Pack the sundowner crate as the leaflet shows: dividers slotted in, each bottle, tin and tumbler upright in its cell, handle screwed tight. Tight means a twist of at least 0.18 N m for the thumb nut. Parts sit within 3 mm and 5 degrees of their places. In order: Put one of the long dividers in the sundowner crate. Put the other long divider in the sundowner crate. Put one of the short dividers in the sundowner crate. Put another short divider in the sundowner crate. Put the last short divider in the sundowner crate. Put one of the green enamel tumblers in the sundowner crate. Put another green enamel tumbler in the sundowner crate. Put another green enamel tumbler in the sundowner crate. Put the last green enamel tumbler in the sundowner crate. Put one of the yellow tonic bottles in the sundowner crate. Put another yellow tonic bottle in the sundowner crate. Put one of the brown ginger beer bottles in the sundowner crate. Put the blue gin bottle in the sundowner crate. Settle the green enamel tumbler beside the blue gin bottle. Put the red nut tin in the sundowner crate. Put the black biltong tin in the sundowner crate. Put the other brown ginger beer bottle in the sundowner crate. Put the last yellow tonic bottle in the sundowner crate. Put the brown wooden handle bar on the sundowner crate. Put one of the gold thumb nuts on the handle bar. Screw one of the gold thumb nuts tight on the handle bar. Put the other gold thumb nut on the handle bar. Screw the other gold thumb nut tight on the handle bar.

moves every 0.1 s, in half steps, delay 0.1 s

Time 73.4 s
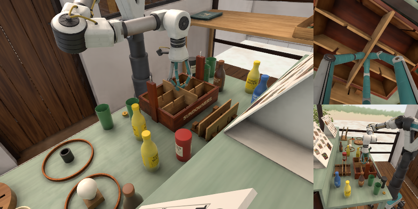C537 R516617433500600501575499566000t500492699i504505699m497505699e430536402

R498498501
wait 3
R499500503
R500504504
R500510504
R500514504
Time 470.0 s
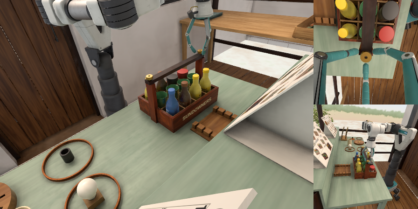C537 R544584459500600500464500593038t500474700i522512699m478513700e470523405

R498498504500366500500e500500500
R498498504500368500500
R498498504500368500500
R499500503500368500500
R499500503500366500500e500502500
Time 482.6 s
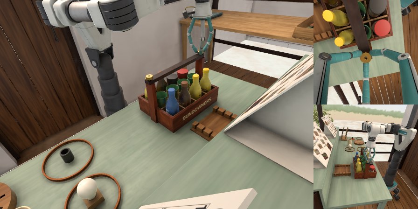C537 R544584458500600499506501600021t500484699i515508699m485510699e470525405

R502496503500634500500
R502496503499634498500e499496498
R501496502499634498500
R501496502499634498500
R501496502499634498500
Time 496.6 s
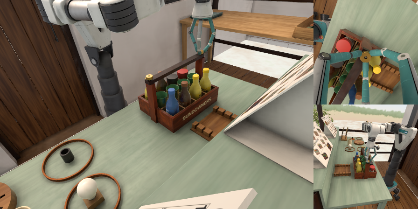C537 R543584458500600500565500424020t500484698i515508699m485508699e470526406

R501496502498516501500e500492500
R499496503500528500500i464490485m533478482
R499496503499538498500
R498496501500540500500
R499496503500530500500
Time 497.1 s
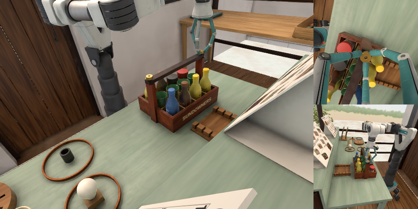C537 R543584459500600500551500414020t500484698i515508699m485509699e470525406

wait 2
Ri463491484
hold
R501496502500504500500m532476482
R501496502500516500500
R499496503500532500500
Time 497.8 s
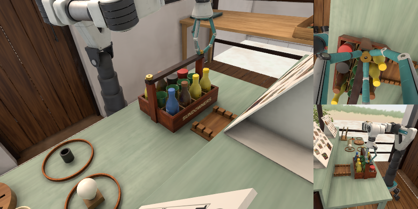C537 R543584459500600500543500410020t500484698i515508699m486509699e470525406

R499496503499542498500
R500496504499544498500i474481487m531476482
R500496504500532500500i474480488
Ri474479487
hold
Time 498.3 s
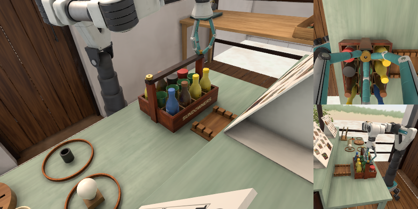C537 R543584458500600500519500402020t500483698i510513698m487509698e470526405

Ri473479486m529475482
hold
R501496506499504498500i473478487
R501496506499516498500
R501496506500530500500i474477487m528475483
R503496505500542500500
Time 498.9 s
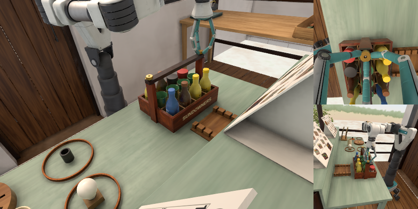C537 R543584458500600500514500401019t500483698i511512699m488509698e470526405

R503496505500544500500
R503496505500532500500
Ri473479486m525473483
hold
hold
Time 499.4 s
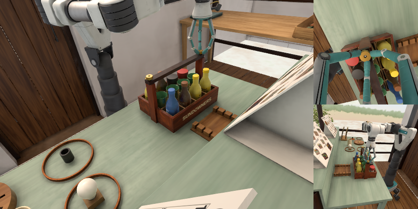C537 R543584458500600500490500401019t500482699i513509699m490510698e470526406

Rt500520493i479485491m519479488
Rt500507498i493495498m506492497
Rt500499500i501500500m499500500
Rt500499500i501501500m499501500
R501496506t500499500i502501500m499500500
Rt500498500i502501500m499500499
Rt500494500i506503500m495501499
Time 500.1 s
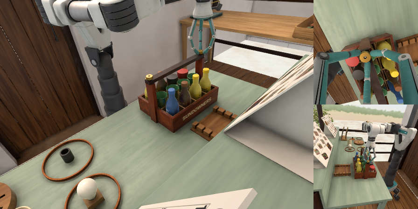C537 R543584459500600500489500401026t500479699i515510699m486513699e470526406

Ri507503500m492501500
Rt500497500m491500501
Rm495500501
R499498503500496500500e499494498
R499498503500476500500
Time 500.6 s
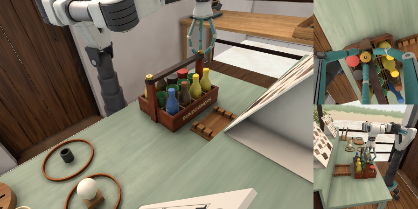C537 R543584459500600500489500401040t500474699i522513699m477513699e470526406

R499498503500452500500
R498498504500422500500
R498498504500400500500
R499498503498388501500e500498500
R499498503498386501500
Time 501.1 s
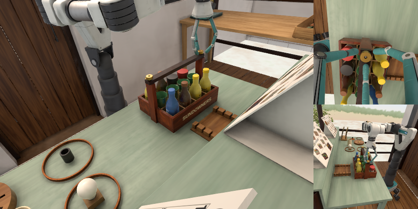C537 R543584459500600500538500407040t500474699i522514699m477513699e470525406

R499498503500398500500
R499498503500416500500
R498498501500448500500
hold
hold
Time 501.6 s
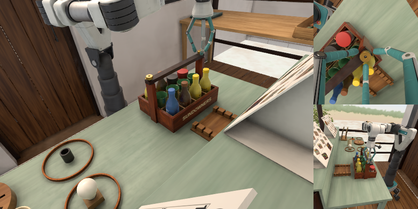C537 R543584458500600500585500448040t500474699i522514699m477513699e470525406

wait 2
R499500506
Rt500502500i498498500m501499500
R499500506t500504500i496497500m503498500
R499500506
Rt500504500i496498500m503498500
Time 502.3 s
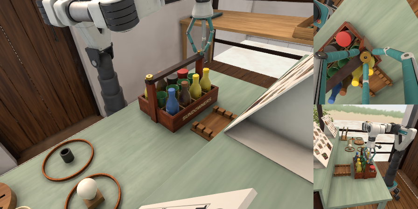C537 R543584458500600500586500449034t500477699i520511699m479512699e470526406

Rt500504500i496498500m503498500
Ri496498500m503498500
Rt500504500i496498500m503498500
Rt500504501i500499500m503498501
Rm499501501
Rt500508497i487493495m511494496
Rt500516493i476487490m522487490
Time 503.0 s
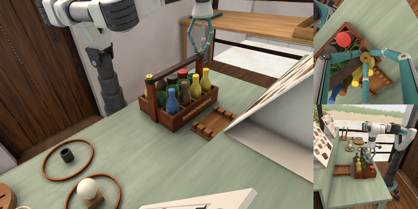C537 R543584459500600500586500449025t500483700i516509700m482510700e470526406

Rt500514494i478488491
Rt500517494i476488490m523486490
hold
R498496501500502500500i476489490
R498496501500516500500
R498498501500530500500
R498498501500540500500i475490490
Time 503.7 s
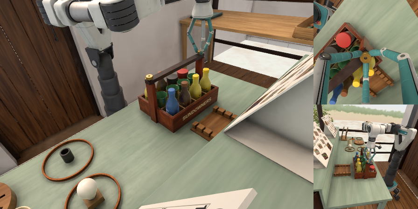C537 R543585459500600500583500445020t500484698i515506699m485510699e470526406

R499496503500542500500t500519492i471490488m525482488
R499496503500530500500t500522491i466490486m527479486
Rt500524490i462489484m528476485
R499496503499506498500i461491484m527474485
Ri461492484m527473485
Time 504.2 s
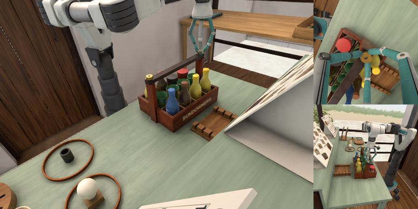C537 R543585459500600500569500428020t500485698i516504699m487513698e470526406

Ri461493484m526472485
R501496502500504500500
R501496502500516500500i460494484m526471484
R501496502500530500500
R500496500500528500500i459495483m525470484
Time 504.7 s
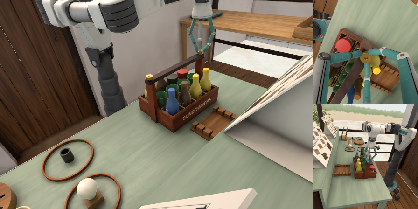C537 R543585459500600500566500424020t500485698i516504699m487512698e470526405

hold
Ri459497484m525469484
hold
hold
R498496501498518501500t501523491i459498484m525469484
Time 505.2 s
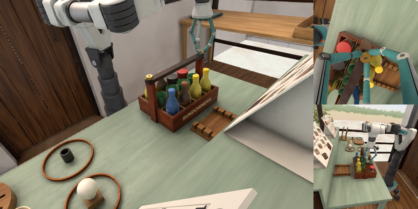C537 R543585459500600500558500419020t500485698i515505699m486511698e470527405

R498496501498530501500
R498496501498528501500t501523491m525468484
R498496504500516500500t501525491i465488484m524468484
Rt501526490i492475492m523472485
Rt500522492i501482499m525502492
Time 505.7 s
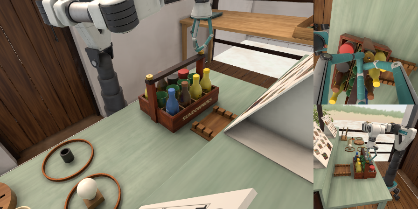C537 R542585459500600500547500412018t500492696i478505685m494486691e470527406

Rt500522492m525504493
Ri497487496
R504498495t500523491i495486494m527502492
Rt500523491i494486494
Rm527501491
Rt500493503i519501510m501517507
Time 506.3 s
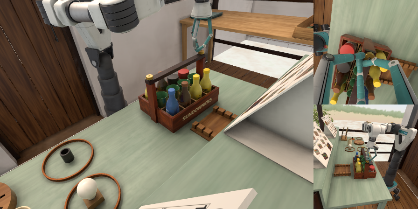C537 R542584460500600500546500411014t500493697i483501690m494486693e470527406

Rt500493502
Rm503516506
Rt500497501i525509507m494517504
Rt500492501i530512507m489520504
Rt500487501i534514507m484522504
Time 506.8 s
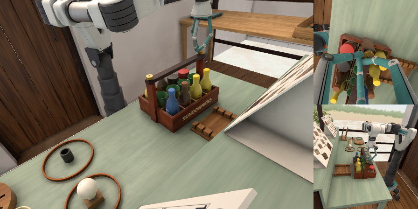C537 R542584459500600500546500411014t500488699i486500693m493486696e470526406

Rt500484500i539517508m485518502
R503508505500500500500t500485500i547520508m488513500
Ri546520507
R503510505t500496500i547519507
Ri543519506
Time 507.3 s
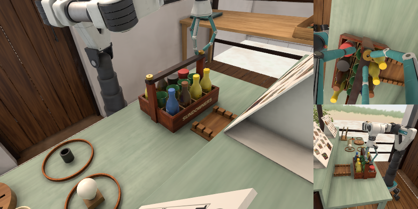C537 R543583458501600500546499411054t500466700i529516698m471516700e470526406

Ri499500501
Ri481492500
Ri478491500
Ri487495499
hold
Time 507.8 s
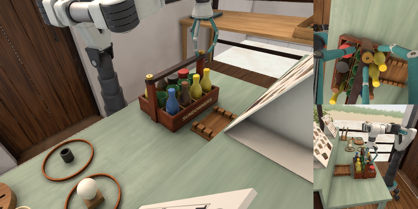C537 R543585459500600500546500411057t500466700i533519700m470517700e470527406

hold
R497492502
R498484501t500499500i501500500m499501500
R498474501
R499466503t500498500i502501500m498501500
R498462504e501472502
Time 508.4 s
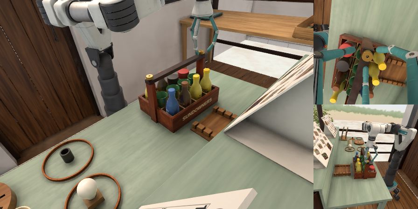C537 R543583458500600500546500411057t500465700i530517699m470518700e470526406

R496460505t500498500i502501500m498501500e497460499
R483454510t500493500i506503500m494504500
R468446517t500498500i502501500m498501500e488450491
R449442524t500494500i505503500m495503500
R435440528t500498500i502501500m498501500e474444481
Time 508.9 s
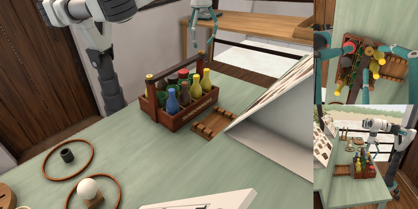C537 R541574459500600499546500411068t500460700i535520699m465520700e469518405

R427446531t500492500i507504500m493504500
R428446528t500498500i502501500m498501500e471452480
R428442528t500494500i506503500m494503500e469436484
R426442529t500498500i502501500m498501500e467432485
R426440529t500492500i507504500m493504500
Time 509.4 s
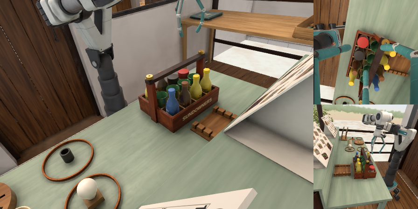C537 R528562464501600499546499411079t500454700i540523699m460523700e463505401

R429440530t500498500i502501500m498501500
R441450522t500493500i506504500m494503500
R453462519t500490500i509505500m491505500
R472476512t500485500i513508500m487508500
Rt500484500i515509500m486509500
